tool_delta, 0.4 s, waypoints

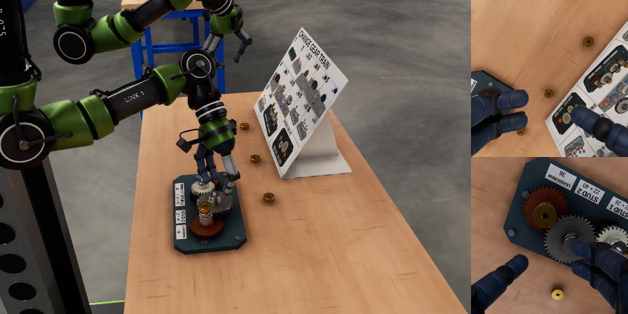R -48 574 811, 0 100 -1, -60 0 80, 42, tips 0 -30 145, 12 29 146, -12 29 146. L -29 447 1156, 0 100 0, 80 0 61, 38, tips 0 28 130, 12 -27 130, -12 -27 131. Base. Camera 698, -1 53 85, 100 2 0

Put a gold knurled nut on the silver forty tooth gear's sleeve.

R407502502500499439500t500500500i500500500m500499500 L500500500500500500499t500500500i500500500m500500500
